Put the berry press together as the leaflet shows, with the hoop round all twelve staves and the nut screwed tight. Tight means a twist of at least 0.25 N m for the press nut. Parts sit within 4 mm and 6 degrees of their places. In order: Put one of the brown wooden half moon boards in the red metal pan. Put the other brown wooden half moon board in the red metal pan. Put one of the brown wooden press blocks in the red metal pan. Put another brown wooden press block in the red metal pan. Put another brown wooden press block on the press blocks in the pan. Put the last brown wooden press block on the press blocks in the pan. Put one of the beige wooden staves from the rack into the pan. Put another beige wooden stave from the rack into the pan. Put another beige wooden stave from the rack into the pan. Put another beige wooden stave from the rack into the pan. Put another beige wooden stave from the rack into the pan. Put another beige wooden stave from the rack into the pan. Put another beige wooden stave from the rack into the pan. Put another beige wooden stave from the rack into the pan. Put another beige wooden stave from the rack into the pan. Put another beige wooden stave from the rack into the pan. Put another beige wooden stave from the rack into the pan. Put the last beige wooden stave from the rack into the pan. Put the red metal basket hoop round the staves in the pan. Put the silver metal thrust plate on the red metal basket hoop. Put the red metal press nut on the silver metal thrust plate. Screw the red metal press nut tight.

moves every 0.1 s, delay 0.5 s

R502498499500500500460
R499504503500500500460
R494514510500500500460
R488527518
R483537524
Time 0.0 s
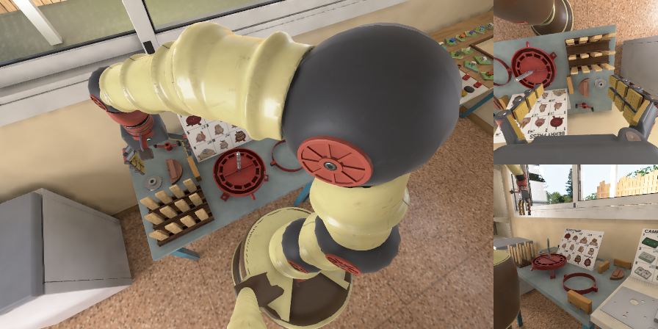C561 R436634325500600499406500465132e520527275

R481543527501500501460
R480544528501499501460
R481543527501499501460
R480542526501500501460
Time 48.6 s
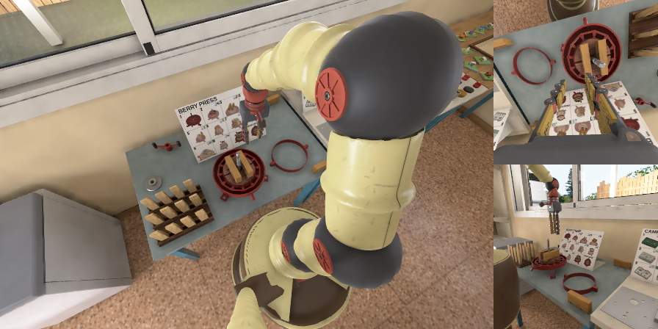C561 R510662368499600499402499482046e532532289

R553526502501521498500
R553525502501521499500
R554524501500520499500
R554523501500520499500
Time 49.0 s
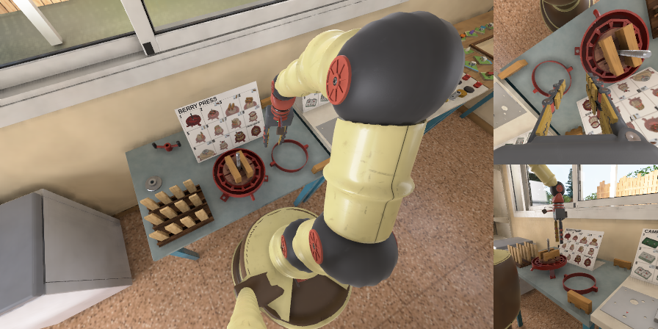C561 R531673370498600499401498511047e537534295

R553524503500521498500
R553525503500521498500
R553525503500521498500
R553525502501520499500
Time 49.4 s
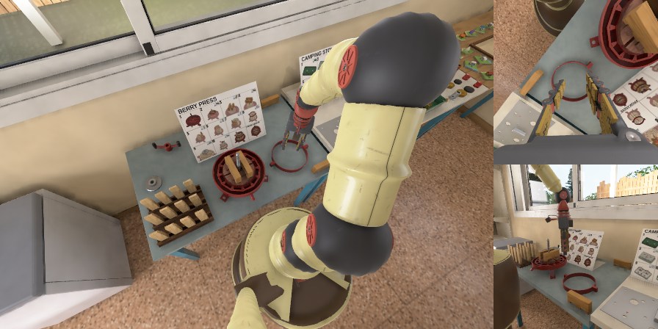C561 R552684371498600499408498539047e545539303

R551525501501520499500
R548525500500519498500
R541521500500516498500
R533517500500513498500
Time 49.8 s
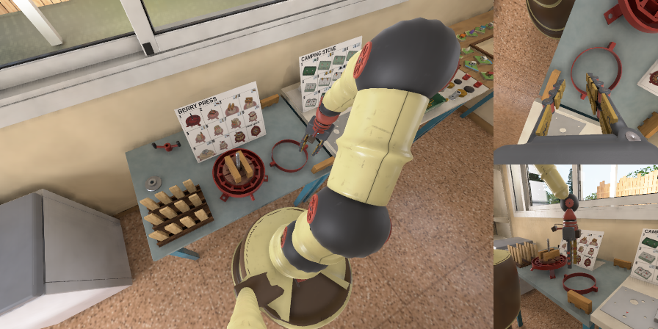C561 R574694373498600499423499564047e555545312

R524511500501510499500
R516507500501507499500
R508503499
R503500499500501499500
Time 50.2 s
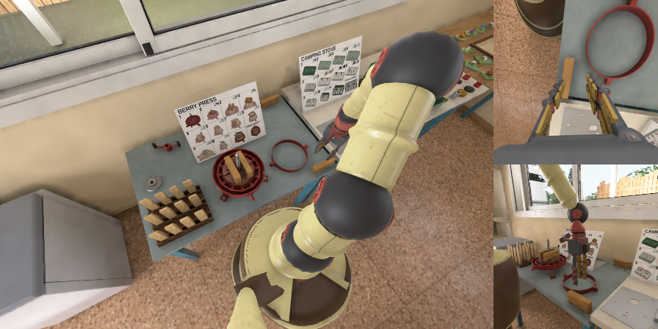C561 R594705374498600499443500582047e567554319

hold
hold
hold
hold
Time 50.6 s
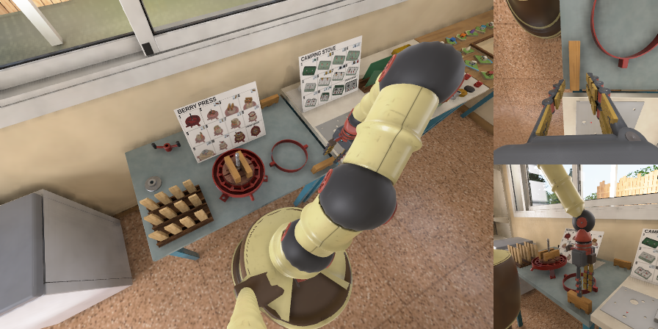C561 R603709375499600500454499589047e572557321

R499499498
R498499498
hold
hold
hold
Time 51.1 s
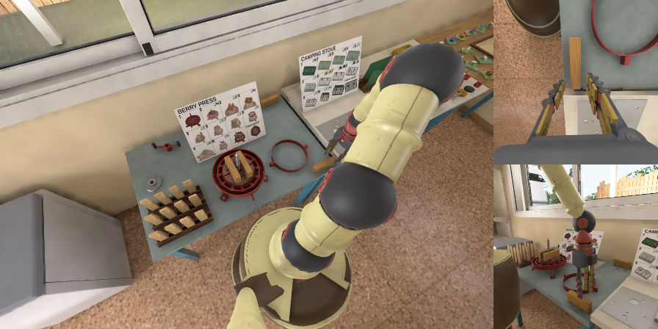C561 R604710375499600500454500589047e572557321

R501507499500501500500
R502516500500502500500
R502522500
R502519501501501500460
R501515499501501500460
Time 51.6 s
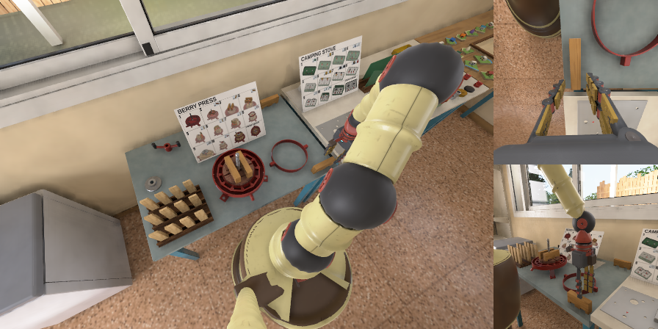C561 R603710375499600500454500589047e572557321

R500510498501500499460
R500504498500500499500
hold
R499498499500500500460
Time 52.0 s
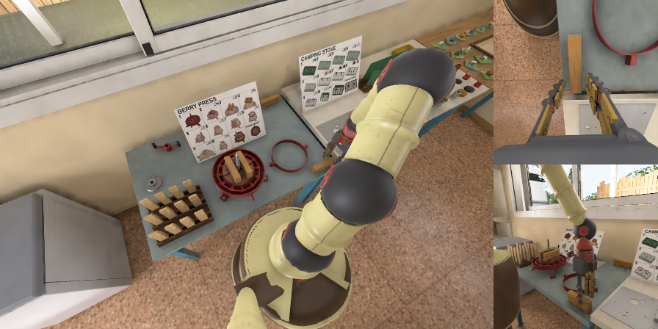C561 R604718375499600499456500590047e575563325

R499499499500500500461
hold
hold
hold
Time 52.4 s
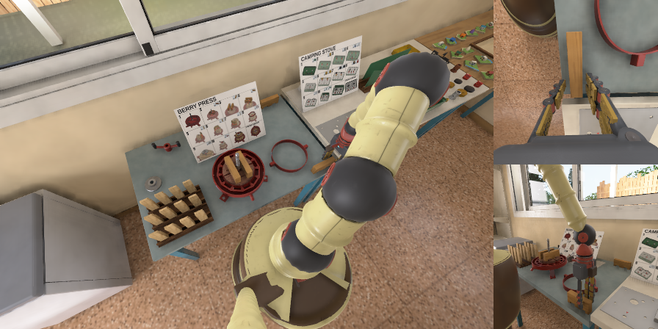C561 R604721375500600500457500590039e576564326

hold
hold
R497486498
R493473497
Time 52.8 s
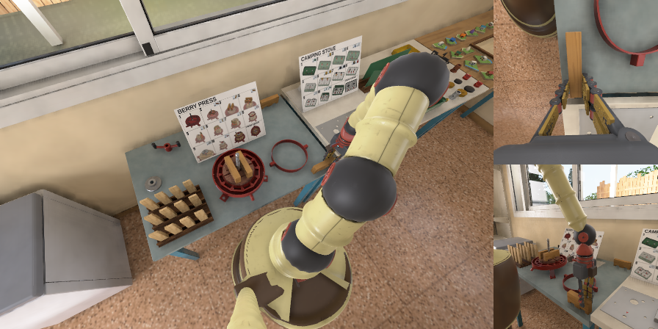C561 R604721375499600500457500590026e576565326

R483460496
R471455494
R461458492
R455464491
R453471489
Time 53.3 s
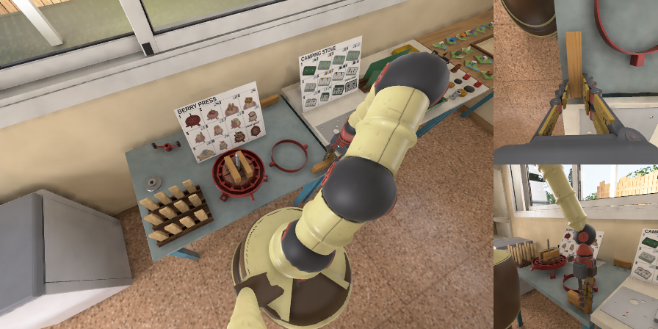C561 R603718375500600500457500590025e573561323

R452473489
R451474488
R450474488
R450474488
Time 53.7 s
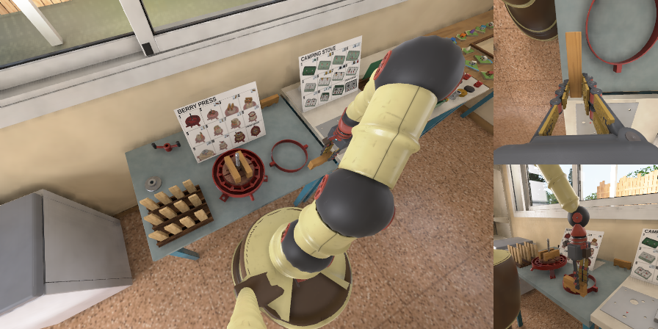C561 R591702373500600500457500590025e561549314

R450474488
R450472488500501502500
R450471488
R450472488
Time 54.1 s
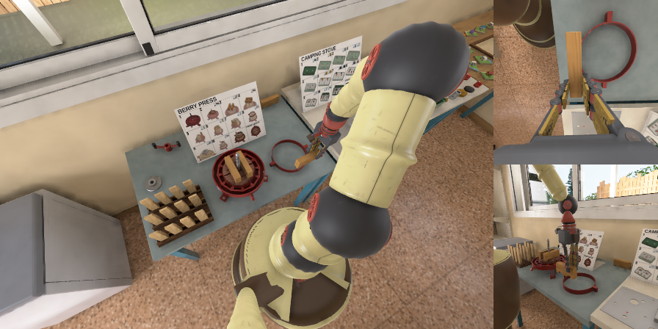C561 R572691368501600500457500590025e549540304

R449473488
R449473489
R450472489
R450471489
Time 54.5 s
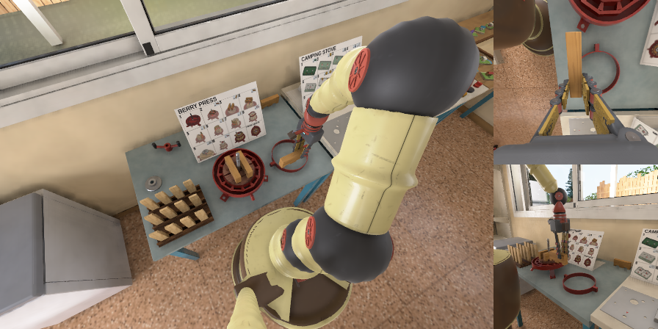C561 R551680364500600501457500590025e540534292

R450473489
R449481489
R450493489
R461515491
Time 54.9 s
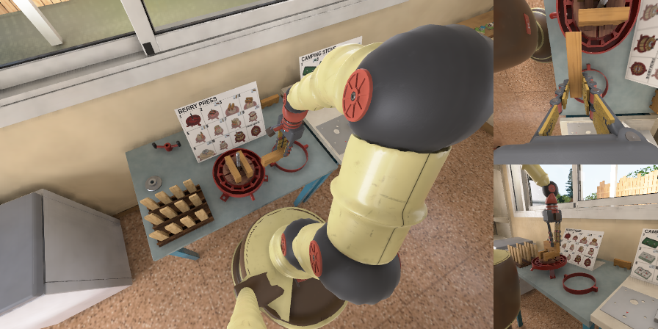C561 R531670360501600501457500590025e536531281

R476534493
R490541496
R498535499
R501525500
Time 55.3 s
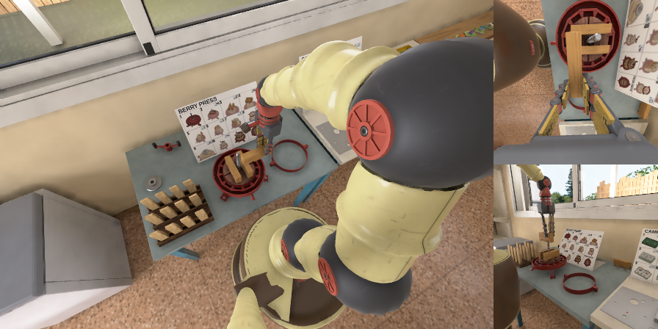C561 R510661356500600501457500590025e533529276

R501517500
R501508500
hold
R501498499
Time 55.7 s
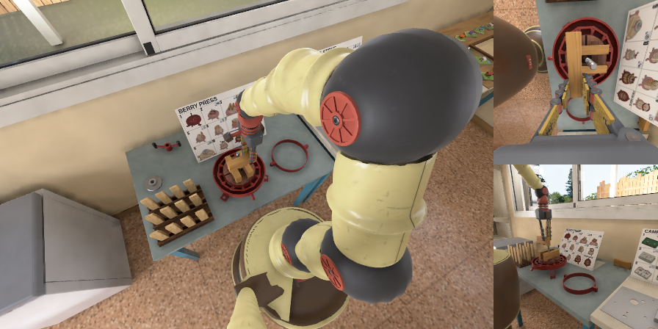C561 R501674353500600500457500590025e529532285

hold
hold
hold
R502499500
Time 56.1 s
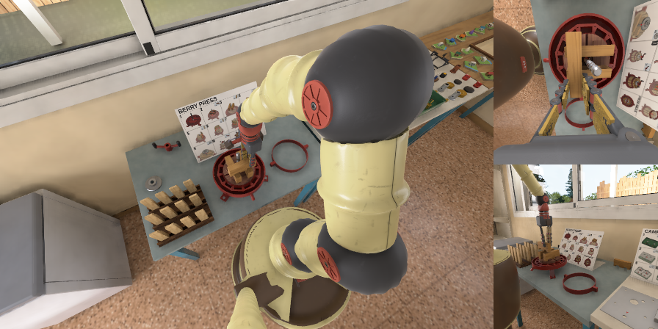C561 R501681354499600500457500590025e528534288

R503499501
hold
hold
R501498499
hold
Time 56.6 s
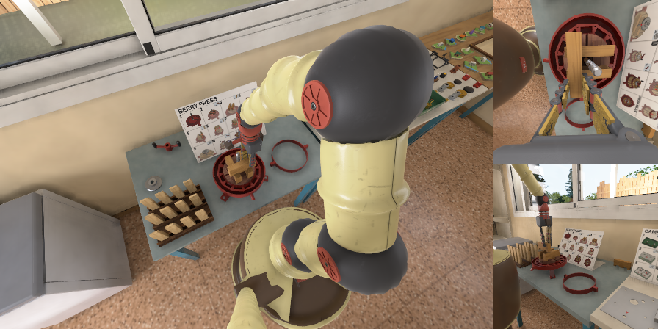C561 R500681354499600500457500590025e528534289

R500499500
R499500502
R498501503
R498502503
R499503501
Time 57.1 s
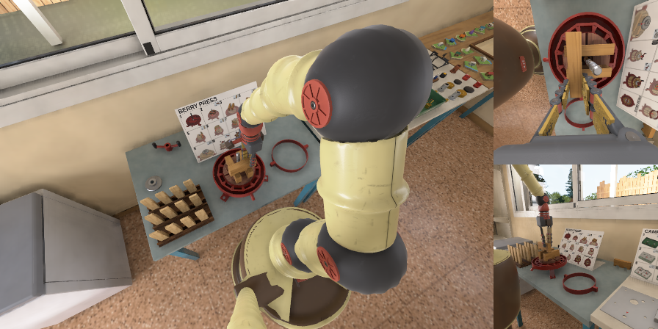C561 R501681354499600500457500590025e528534289

R500504500
R501504499
R501504499
R501504499
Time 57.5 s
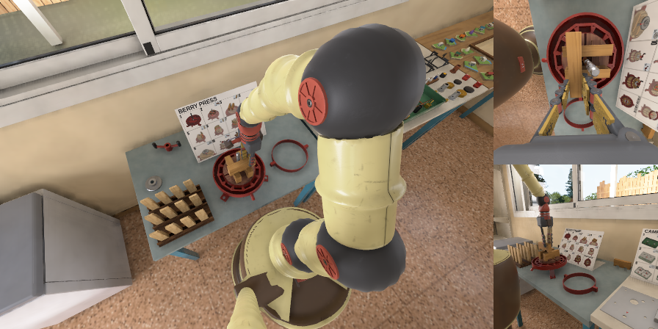C561 R500682355499600500457500590025e527535291

R501505499
R501504500
hold
hold
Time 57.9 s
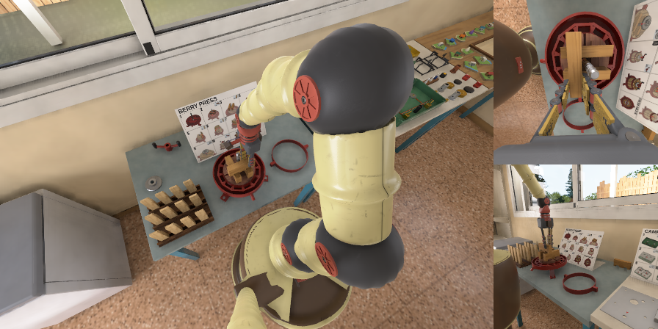C561 R500684355499600500457500590025e526536292

R501499499500500500514
R501499499500500500510
hold
hold
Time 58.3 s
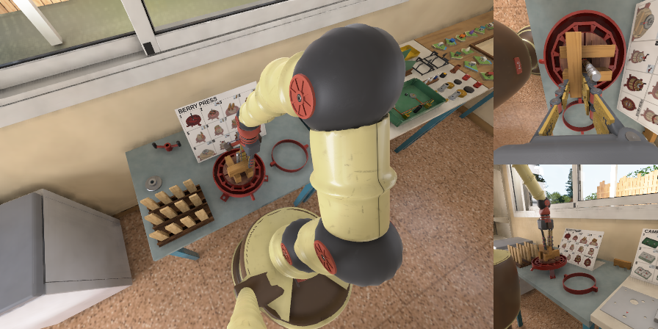C561 R500686355499600500457500590025e525536294

hold
hold
hold
hold
R502488499
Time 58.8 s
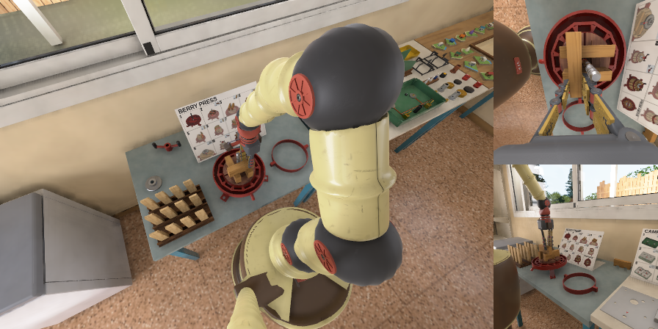C561 R499686355499600500457500590029e525536294

R502478500
R501468500
R501466500
R501467500
R501471500
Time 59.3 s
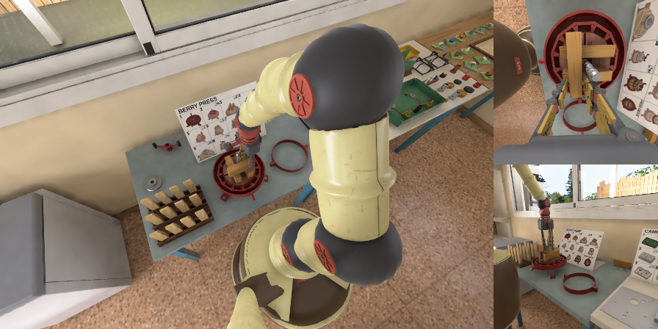C561 R500686355499600500457500590036e526536293

R501478500
R501484499
R501492499
hold
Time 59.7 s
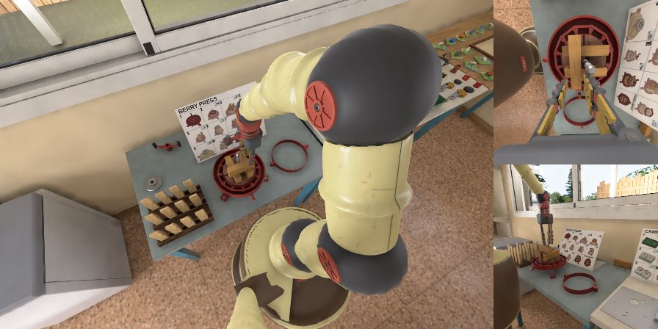C561 R500674355499600501457499590036e529532284

hold
B500499501
B500495509
B500488523
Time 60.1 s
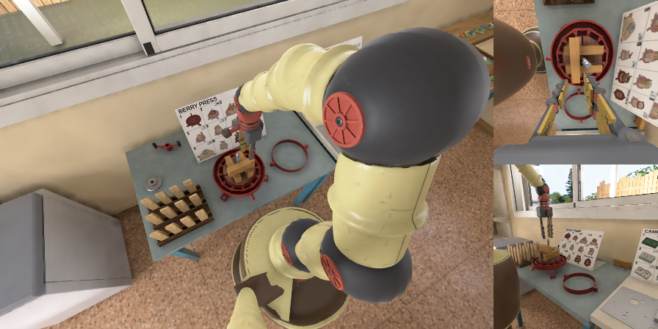C561 R500666355499600500457499590036e531530280

B500479540
B500470555
B501464565
B501461571
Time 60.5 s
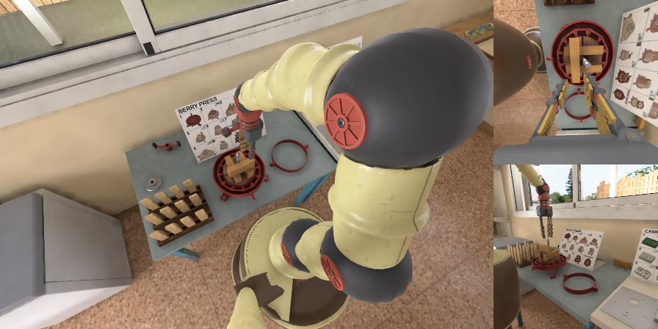C561 R500666356499600500457500590036e531530281

B501461572
B501463568
B501468559
B501475547
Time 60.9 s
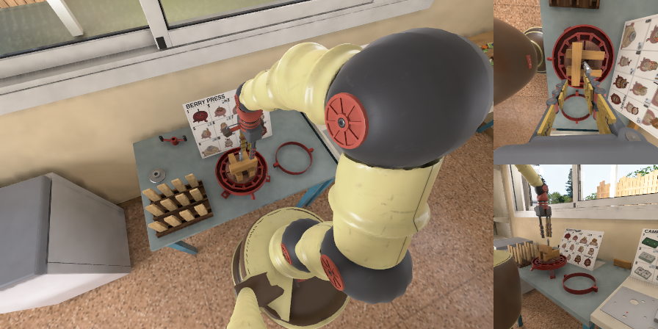C561 R500666356499600500457500590036e533530281

B500483531
B500492514
hold
hold
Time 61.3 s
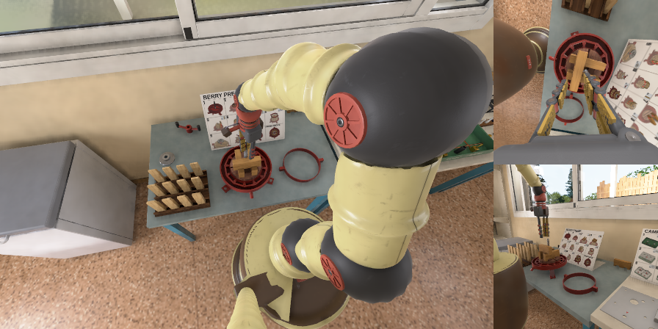C561 R499666356499600500457500590036e531530281

hold
hold
hold
R511499509500501500511
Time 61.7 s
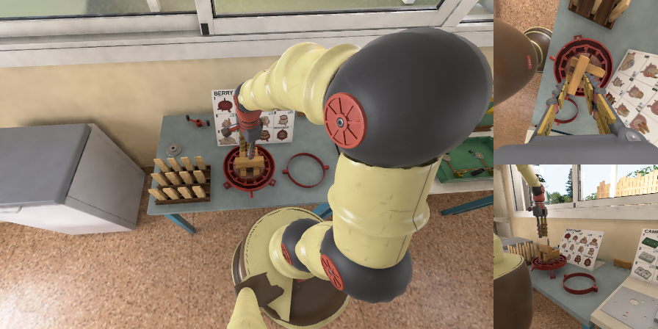C561 R499666355499600500457500590036e530530280

R521499520500502500500
R532500532500504500500
R539500538500504500500
R543502541500505500500
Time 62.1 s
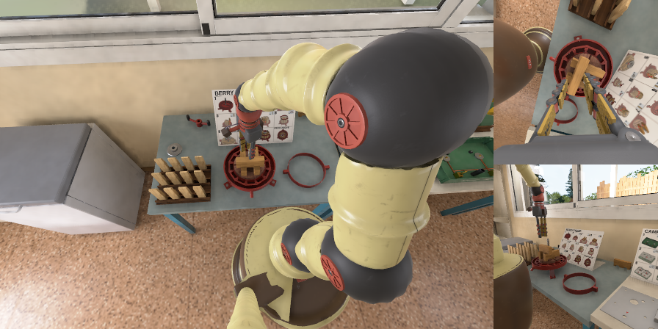C561 R500666355499600500457500590036e531530280

R543502543501505500500
R542502543501505499500
R540500543501504499500
R539501542501504499500
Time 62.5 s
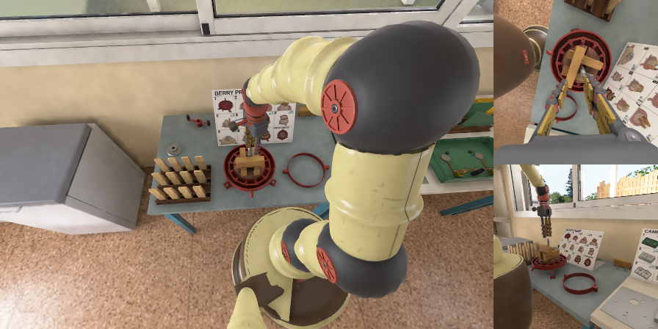C561 R509666365499600500461500592037e532532288

R540501543501505499500
R541501543501505499500
R541500543501505499500
R542500542501505499500
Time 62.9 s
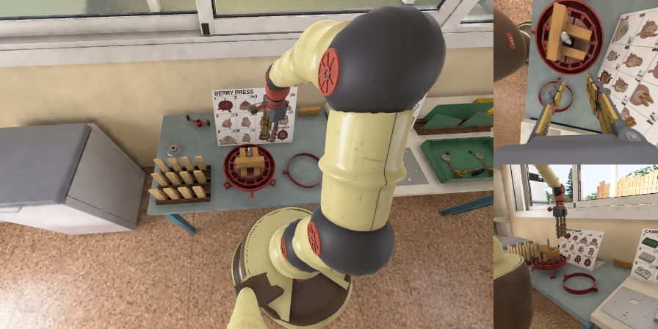C561 R526668383498600499467500594047e535535302

R542501542501505499500
R541501542501504499500
R539499542501504499500
R538499541501505499500
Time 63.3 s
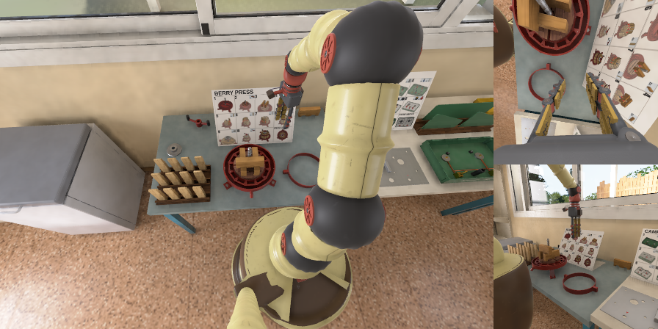C561 R542668400498600499474500596047e541541315

R537501541501505499500
R538504541501505499500
R540507541501504499500
R540508541501504499500
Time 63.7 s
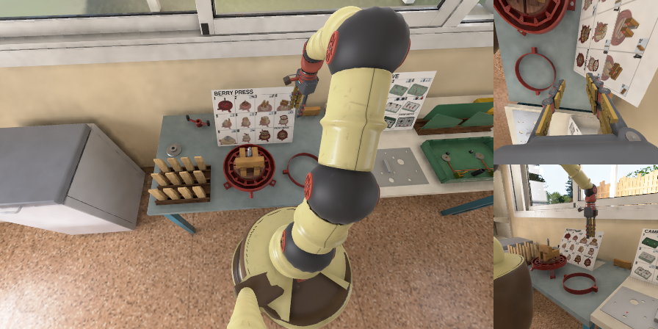C561 R559669418498600499480500598047e548550329

R540510541501505499500
R538512540502505499500
R535518537502504499500
R530526533501504499500
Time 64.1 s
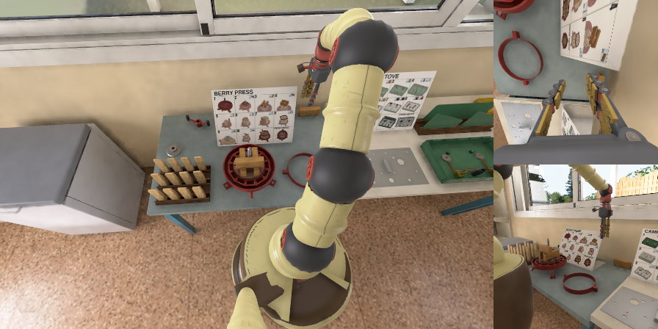C561 R576671435498600499487501599047e556563343

R525535527501503499500
R517545518501502500500
R508550509
R502547503502501499500
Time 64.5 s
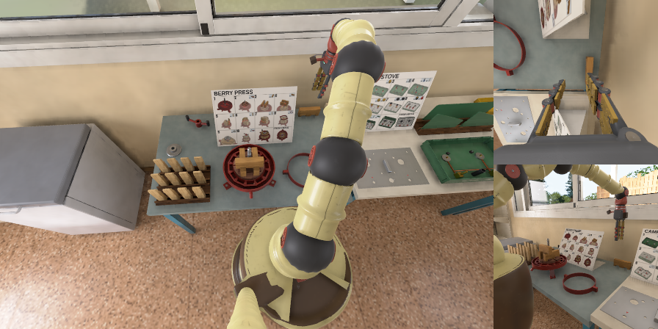C561 R592676452498600499494501600047e565582356

R499538501
R498527500
R498519498
R499509498
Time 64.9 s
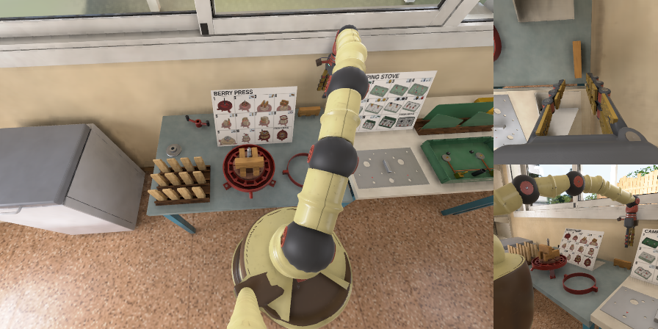C562 R602693462498600499497501600047e570605364

hold
hold
R499497498500500500500
hold
